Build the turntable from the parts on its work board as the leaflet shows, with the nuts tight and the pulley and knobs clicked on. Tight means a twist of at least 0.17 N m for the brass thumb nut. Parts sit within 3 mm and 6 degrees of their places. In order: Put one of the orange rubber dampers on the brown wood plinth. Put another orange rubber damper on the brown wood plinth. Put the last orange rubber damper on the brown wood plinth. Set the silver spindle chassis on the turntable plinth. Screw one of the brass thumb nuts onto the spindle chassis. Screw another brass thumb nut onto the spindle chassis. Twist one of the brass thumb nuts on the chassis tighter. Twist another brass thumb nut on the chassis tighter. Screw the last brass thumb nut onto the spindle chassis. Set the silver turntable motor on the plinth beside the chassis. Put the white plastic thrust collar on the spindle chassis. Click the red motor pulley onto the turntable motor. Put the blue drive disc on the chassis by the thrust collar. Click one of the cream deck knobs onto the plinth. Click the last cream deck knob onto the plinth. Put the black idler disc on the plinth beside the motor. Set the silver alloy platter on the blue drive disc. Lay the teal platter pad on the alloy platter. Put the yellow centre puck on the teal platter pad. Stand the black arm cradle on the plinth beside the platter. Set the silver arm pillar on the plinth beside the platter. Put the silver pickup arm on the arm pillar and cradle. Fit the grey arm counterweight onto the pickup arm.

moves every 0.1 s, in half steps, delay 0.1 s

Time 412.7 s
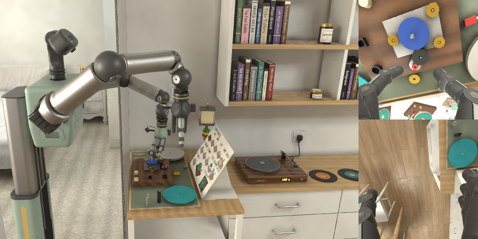C518 R506625576500600500493500600126t500425645i523574647m500574647r477574647e445549531 L479701712496600497525504597046t500533645i523397629m500469647r477398629e422605748

L515498465502506499500 B500504514
L516498462502506499500 B501505515
L520498458500508500500 B501506517
L522498454500508500500 B501506519
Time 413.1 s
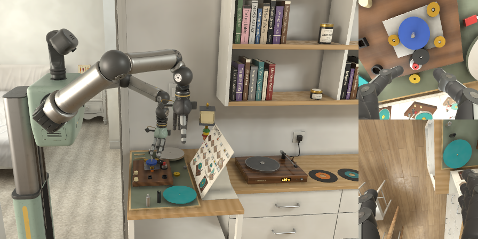C518 R507625584500600500489500599126t500425645i523574647m500574647r477574647e449549536 L479701711496600498525503597046t500533645i523397629m500469647r477398629e423605748

L522498454499508498500 B501506519
L524498450499508498500 B501507520
L526498446500508500500e547498460 B501507521
L525498444500510500500e544494459 B501507522
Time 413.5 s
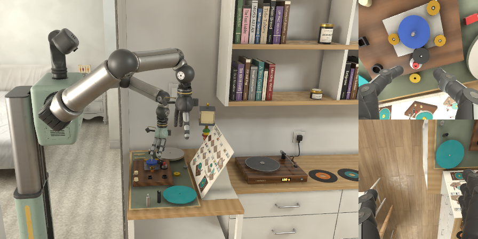C518 R509625596500600500483500599126t500425645i523574647m500574647r477574647e454549545 L480701711496600497525504597046t500533645i523397629m500469647r477398629e423606749

L526498443500510500500 B501507523
L526498443500510500500 B501508524
L528498442500510500500 B501508524
L528498442500510500500 B501508524
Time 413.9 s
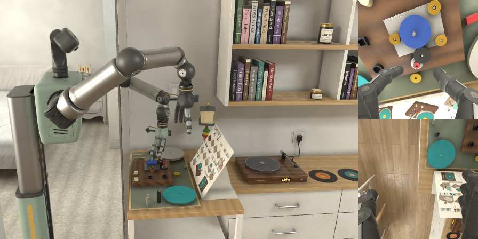C518 R511625610500600500476500597126t500425645i523574647m500574647r477574647e459549554 L480701711496600497526504597046t500533645i523397629m500469647r477398629e424606748

L528498442500510500500 B501508524
L528498439500510497500 B501508525
L528498439500510497500 B501508525
L527498440500510500500 B501508524
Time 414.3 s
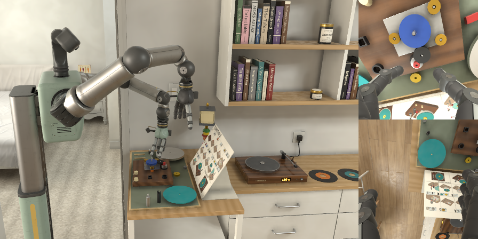C518 R511625624500600500469500595126t500425645i523574647m500574647r477574647e463549565 L480701710496600497526504597046t500533645i523397629m500469647r477398629e423606747

L527498440500510500500 B501508524
L526498443500510500500 B501507523
L525498444500510500500 B501507523
L525498444500508500500 B501507522
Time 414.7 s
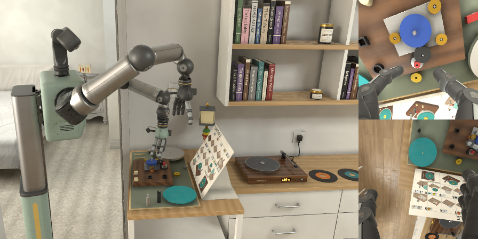C518 R510625639500600500462500593126t500425645i523574647m500574647r477574647e467549576 L480701710496600497526504596046t500533645i523397629m500469647r477398629e422607745

L523498448499508498500 B501507521
L523498451499508498500 B501507520
L521498455500508500500 B501506519
L519498457502508499500 B501506518
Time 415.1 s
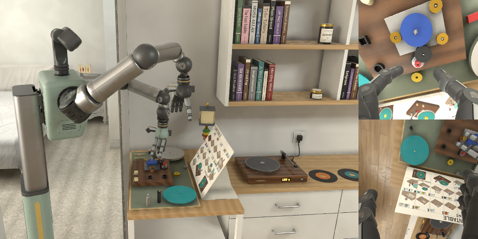C518 R508625651500600500457500590126t500425645i523574647m500574647r477574647e469549586 L480701710496600497526504596046t500533645i523397629m500469647r477398629e421607743

L517498461502508499500e526496459 B500505516
L516498462500506500500e520494461 B500505515
L514498466500506500500 B501504514
L512498470 B501504513
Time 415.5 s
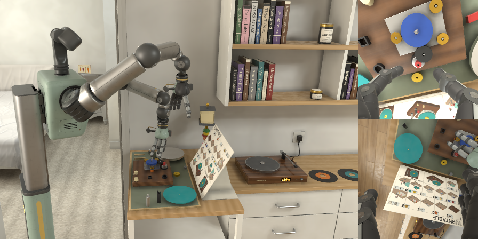C518 R507625660500600500452500588126t500425645i523574647m500574647r477574647e470549594 L480701709496600497526504596046t500533645i523397629m500469647r477398629e420607740

L513498474499504498500 B501504511
L509498480499504498500 B500503509
L506498482500504500500 B500502507
L503498485 B500502506
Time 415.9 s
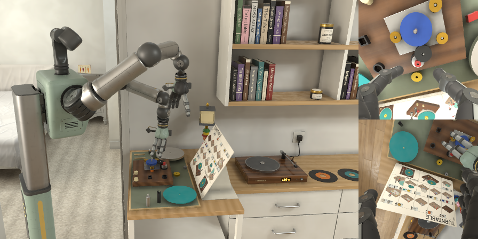C518 R505625667500600500450500586126t500425645i523574647m500574647r477574647e471549600 L480701710496600497526504596046t500533645i523397629m500469647r477398629e419607739

L501498489 B500501504
L499498496 B500501502
hold
hold
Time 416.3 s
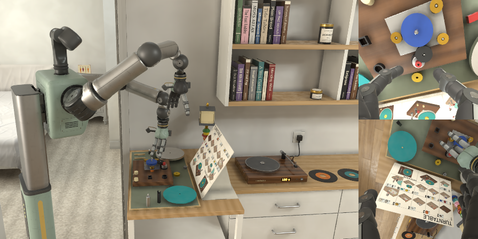C518 R505625668500600500449500586126t500425645i523574647m500574647r477574647e472549602 L480701709496600497526504596046t500533645i523397629m500469647r477398629e419607737

hold
L497498500
hold
hold
hold
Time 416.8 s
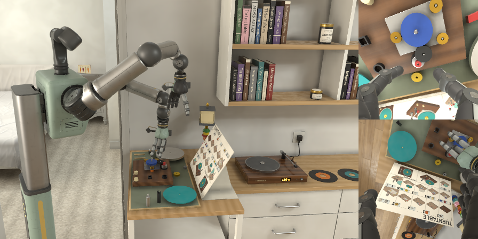C518 R505625668500600500449500586126t500425645i523574647m500574647r477574647e472549602 L480701709496600497526504596046t500533645i523397629m500469647r477398629e419607737

R496500501
R496504501 L497496500
R497512500e501516507 Le502506499
R497518500e499524508 Le500512500
R497524500e499530508 Le500514500
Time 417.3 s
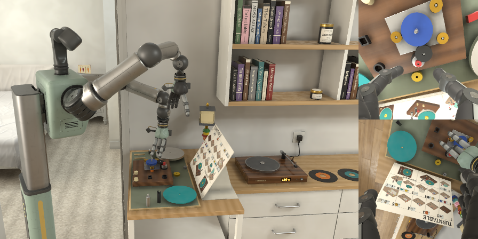C518 R505627668500600500449500586126t500425645i523574647m500574647r477574647e472550602 L481701709496600497526504596046t500533645i523397629m500469647r477398629e419607738

R496528501e501534507 Le502514499
R496534501e501538507 L496498501e500518500
R497536500e501540507 Le500518500
R497538500e501544507 Le502518499
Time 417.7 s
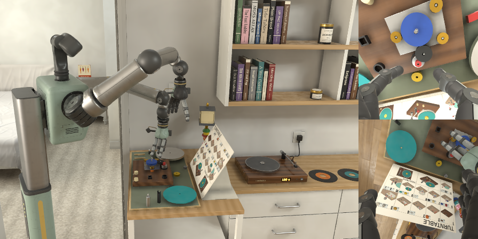C518 R505633668500600500449500586126t500425645i523574647m500574647r477574647e472557602 L480701709496600497526504596046t500533645i523397629m500469647r477398629e418610739

R496538498e501544507 Le500520497
R496538501e501542507 Le500520497
R496536501e502540509 Le502516496
R496532501e502538509 Le501510494
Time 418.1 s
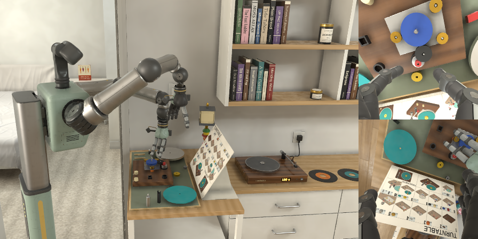C518 R505642668500600500449500586126t500425645i523574647m500574647r477574647e472566602 L480701709496600497526504596046t500533645i523397629m500469647r477398629e418614739

R497526500e501532507 Le501508494
R497522500e501526507 L496500501e501506494
R497516500e501518507 Le501506494
R496510501e501512507 L497500500
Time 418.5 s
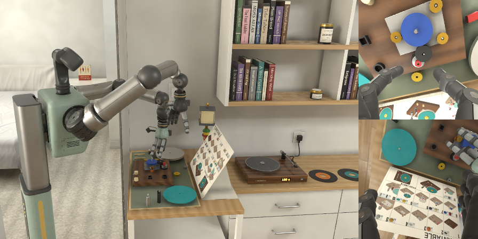C518 R505648668500600500449500586126t500425645i523574647m500574647r477574647e472572602 L480701710496600497526504596046t500533645i523397629m500469647r477398629e417616739

R496502501e502506506
hold
hold
hold
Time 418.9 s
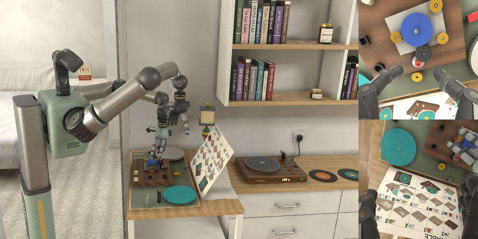C518 R505650668500600500449500586126t500425645i523574647m500574647r477574647e472573602 L480701709496600497526504596046t500533645i523397629m500469647r477398629e417616739

hold
Lt500498501i500502502m500501500r500502502
Lt500486503i500514511m500508502r500516512
Lt500464502i500552526m500512507r500551526
Lt500445494i500571526m500517508r500572525
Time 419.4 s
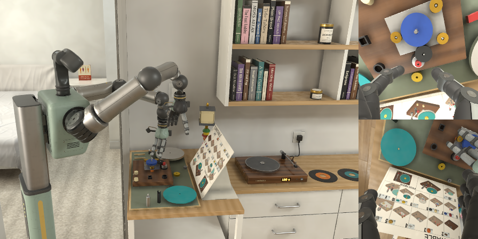C518 R505650668500600500449500586126t500425645i523574647m500574647r477574647e472573602 L480701709496600497526504596037t500527647i523405635m500472648r477406636e417616739

Lt500440483i500577514m500516505r500576514
Lt500456483m500513502
Lt500474486
Lt500481488i500511498r500511498
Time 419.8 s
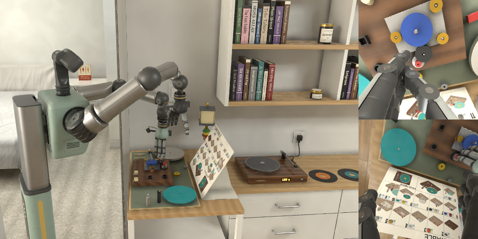C518 R505650668500600500449500586126t500425645i523574647m500574647r477574647e472573602 L480701709496600497526504596000t500482644i523484656m500471658r477484657e417616739

Lt500490494i500507494m500523492r500507494
Lt500502499i500507480m500526478r500506479
Lt500515502i500504463m500525459r500502463
Lt500517501i500494463m500516457r500493462
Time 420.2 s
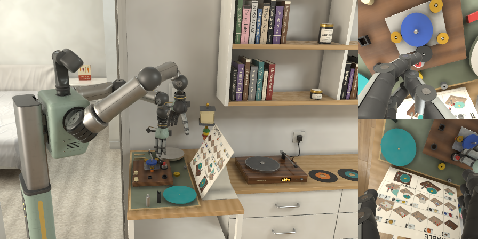C518 R505650668500600500449500586126t500425645i523574647m500574647r477574647e472573602 L480701709496600497526504596000t500481644i523498643m500473652r477499643e417616739

Lt500518503m500519461r500490474
Lm500511475
Lt500505500i500495497r500496495
Lt500503500i500497497m500499497r500498498
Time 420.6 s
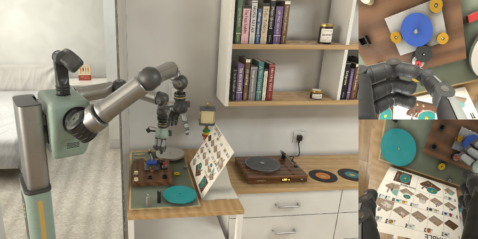C518 R505650668500600500449500586126t500425645i523574647m500574647r477574647e472573602 L480701709496600497526504596000t500497645i523491612m500490610r477490610e417616739

R496498508500498500500t500502500i500498500m500498500r500498500 L497498505t500502500i500498497
R495498532500494500500t500506500i500494500m500494500r500494500e490494539 L497498518e497488502
R495498558503482500500t500509500i500491500m500491500r500491500e487494557 L497498531500498500500e494478505
R491496579507462502500t500511500i500490500m500490500r500490500 L494500538502496499500e490480510
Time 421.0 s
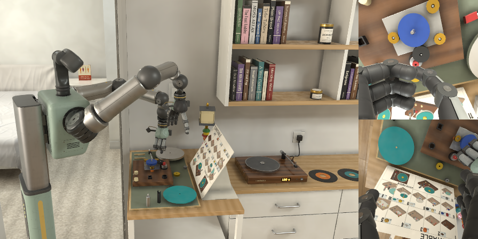C518 R505650673500600500445500584123t500429645i523569647m500569647r477569647e471573605 L481701712496600497526504597000t500499645i523489608m500489608r477489608e417615740

R490498587511444504500t500510499i500490499m500490499r500490499 L492500542502492499500e490480510
R493498587515432503500t500508499i500489499m500489499r500489499 L494500553503488498500e487474513
R495500581518428501500t500506500i500489500m500489500r500489500 L496498562503486498500e484472515
R496498575519428498500t500506500i500489500m500489500r500489500 L497496564503484495500e485480517
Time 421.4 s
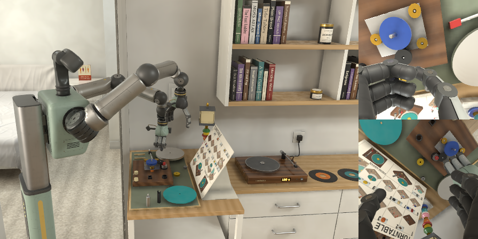C518 R504650692495600508415492553098t500440645i523556646m500556646r477556646e468573618 L480702723497600499519502598000t500500645i523489608m500489608r477489608e414609743

R496500572519428495500t500507500i500489500m500489500r500489500 L497496567503482495500
R495500571519428495500t500508500i500489500m500489500r500489500 L494498569505482496500
R495500571521428494500t500509500i500489500m500489500r500489500 L494500569505482496500
R493500575522430493500t500509500i500489500m500489500r500489500 L497500569505482496500
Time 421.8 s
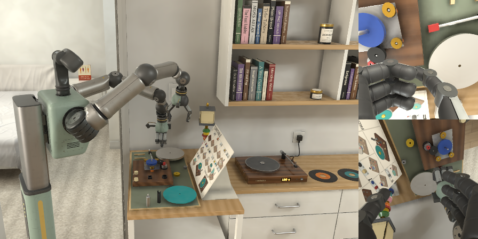C518 R503650708490598518400490499078t500447645i523543646m500543646r477543646e466575628 L480701737500600501506499600000t500500645i523489608m500489608r477489608e410607748

R493502577522432490500t500510500i500495500m500495500r500495500 L498500568503480495500
R491502579524430488500t500510499i500495500m500495500r500495500 L497498567505480493500
R491500579524430486500t500510499 L496498565505482493500
R493498577526432484500t500510500 L497498567503482495500
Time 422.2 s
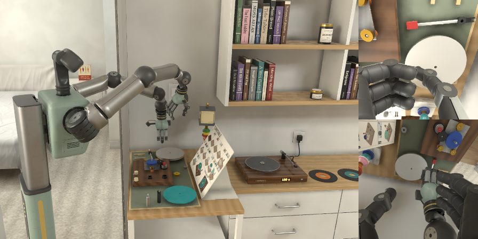C518 R502650726485595527415502448060t500457645i523535647m500535647r477535647e463579637 L479702753503600505491496600000t500500645i523489608m500489608r477489608e406608753

R496496575527432483500t500505500i500496500m500496500r500496500 L496498565503480495500
R499496572529434482500t500501500i500499500m500499500r500499500 L497498567505480493500
R499506562528436480500t500502500 L497500567505482493500
R500530541529434479500i500501500m500501500r500501500 L497498569503480495500
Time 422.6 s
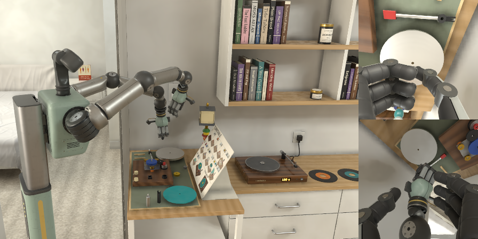C518 R501650743481591537452524416051t500463645i523532647m500532647r477532647e461586647 L479702768507599508477494597000t500500645i523489608m500489608r477489608e403609757

R501554520532434477500 L496498565503480495500
R501570504531438475500 L496502559503482495500
R498582497531440475500e538548480 L497508554505484493500
R495592497533442474500e541562480 L496516547502484493500
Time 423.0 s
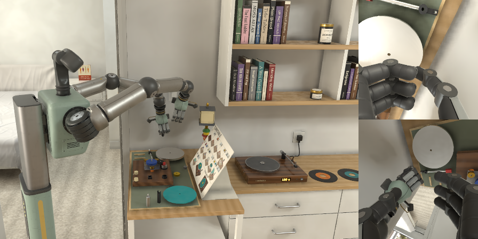C518 R501663748476586545503547412050t500465645i523533647m500533647r477533647e465593647 L479702782509599511463493593000t500500645i523489608m500489608r477489608e401612759

R498600494527450476500e536568484 L496524537502486493500
R501612492517468483500e526578497 L498532527502490496500
R502616493509484493500e516582508 L498536517503492498500
R500618497505494496500e503590520 L497544505502496499500
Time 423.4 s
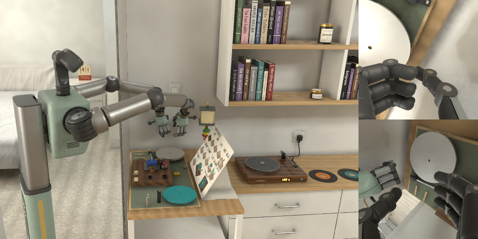C518 R501685747473581552535558427050t500465645i523533647m500533647r477533647e473606643 L479709790512598513455493589000t500500645i523489608m500489608r477489608e400616761

R498610501e494592528 L496544501
R494598499 L495538497
R496580495 L498530494
R495558494 L498524494
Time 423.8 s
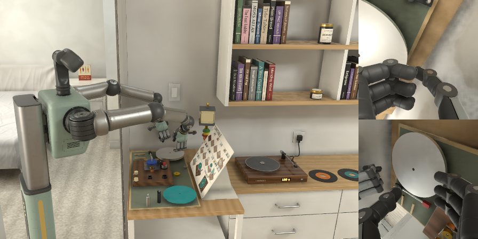C518 R501709748473581552537559428050t500465645i523533647m500533647r477533647e473623647 L478718791512598514454493588000t500500645i523489608m500489608r477489608e401622761

R497536493 L499516496
R498516494 L496506495
hold
R496498495
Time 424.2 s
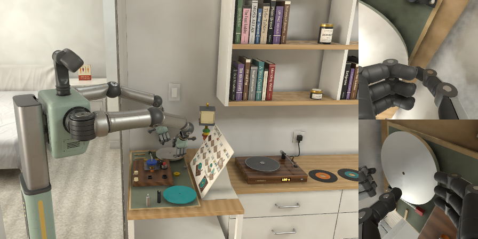C518 R501716748473581552537559428050t500465645i523533647m500533647r477533647e472630648 L478721791512598514454493588000t500500645i523489608m500489608r477489608e402624760

hold
hold
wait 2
R495496494
R495494494
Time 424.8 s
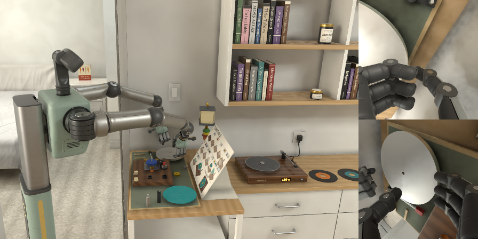C518 R501716747473581552537559428050t500465645i523533647m500533647r477533647e472630648 L478721791512598514454493588000t500500645i523489608m500489608r477489608e402624760

hold
hold
hold
R495506504 L501512494
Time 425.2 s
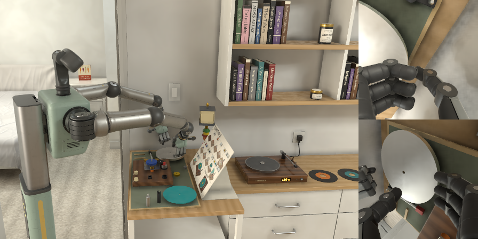C518 R501716747473581552537559428050t500465645i523533647m500533647r477533647e472629648 L478721791512598514454493588000t500500645i523489608m500489608r477489608e402624760

R493512513 L503528495
R489516519 L502534496
R488514517 L499530498
R489514512 L498522497
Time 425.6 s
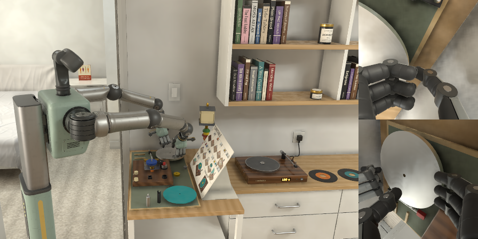C518 R500719751473581552537559428050t500465645i523533647m500533647r477533647e469633651 L479727790512598514454493588000t500500645i523489608m500489608r477489608e404628758

R494514505 L496516495
R496514498 L498510494502498499500
R496508495 L498506491
R495508494 L501504489
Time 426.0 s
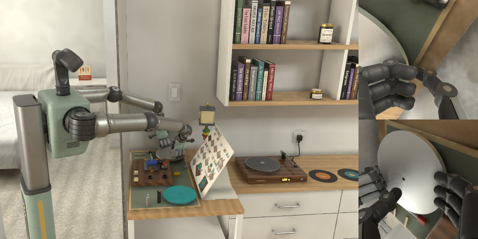C518 R499722753473581552537559428049t500465645i523532646m500532646r477532646e465638655 L479731790512598514453493588000t500500645i523489608m500489608r477489608e404631758

L503502488
R493506495r500502501 L503504488
R493504495i500503501m500503501r500503501 L503504490
R497498493 L501504492
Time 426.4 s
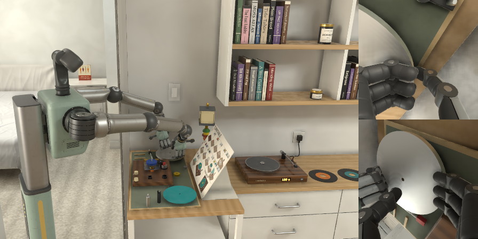C518 R499722752474581552537558428048t500465645i523531646m500531646r477531646e465639655 L480731788512598514453493588000t500501646i523489607m500489608r477489608e405631757

R498490488m500504501r500504501 L501504492
R504492479i500503500 Lt500499499
R510498471i500502500m500502500r500502500 Li500500501
R509510473i500500499m500499500r500500499 Li500500501
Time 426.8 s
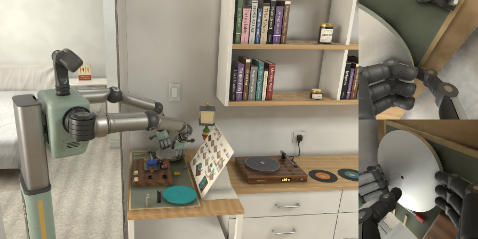C518 R500721750473581552537559428051t500465645i523534647m500534647r477534647e467636653 L480731788512598514453493588000t500501645i523489608m500489608r477489608e405632757

R502522480i500499500r500499500 Lt500498499
R498528491r500499500
R494526499 Lt500497499
R492516506 Lt500496499
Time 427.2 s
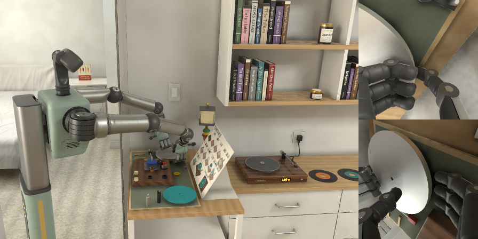C518 R501726748473581552537559428051t500465645i523533647m500533647r477534647e469638651 L480731788512598514453493588000t500502645i523489608m500489608r477489608e405632757

R492506509
R492500509
R491500507 Lt500496499
R491500507
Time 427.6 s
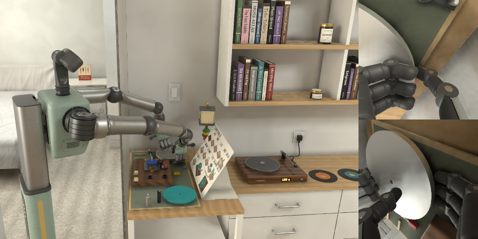C518 R500727750473581552537559428050t500465645i523533647m500533647r477533647e464643655 L480731788512598515453493588000t500501645i523489609m500489608r477489608e405632757

R489502509 Lt500495499
R488502507m500499500
R486502508 Lt500495498
R488502510e484524502
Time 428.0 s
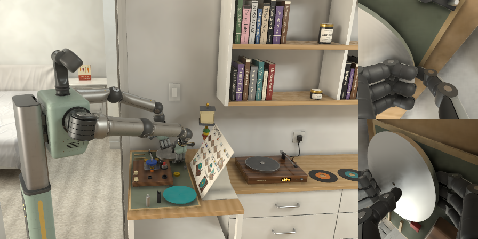C518 R500727752474581552537558427052t500465645i523534647m500534647r477534647e459648658 L480731788512598515453493588000t500501646i523489609m500489608r477489608e405632756

R485502507i500499500m500498500r500499500e499512496 Lt500495497
R487500503e501508494 Lt500495497
Ri500498500r500498500e493514501
R487498500m500497500 Lt500495498
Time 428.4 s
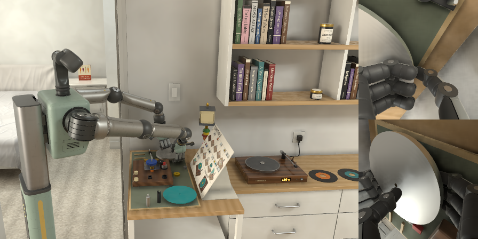C518 R499727754474582552537558427052t500465645i523534647m500534646r477534647e459650658 L480731788512598515453493588000t500500645i523489609m500489608r477489608e405632757

hold
R491496495
R494492492e512480496 Lt500495498
R495490491e506482498 L501498489
